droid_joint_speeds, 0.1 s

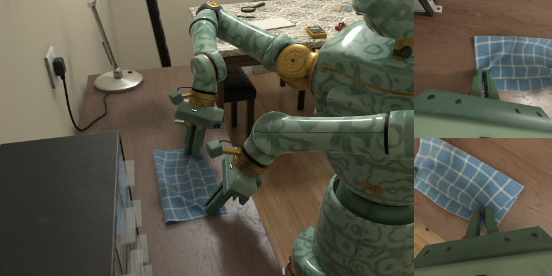R joints 62 108 -36 141 106 -74 65, 454 -382 818, 41 1 -91, 2 -100 -1, 13. L joints 130 -13 -106 73 -104 54 -157, 588 -227 818, 34 -46 -82, -81 -58 -1, 8. Torso joints 93. Camera 1085 144 1388, -67 -51 -54, -58 81 -4

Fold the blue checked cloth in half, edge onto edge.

[0.07, 0.12, -0.13, -0.06, 0.04, 0.14, -0.21, 0.76, 0.01, 0.06, -0.01, 0.06, -0.02, -0.02, 0.01, 0.81, 0.000]
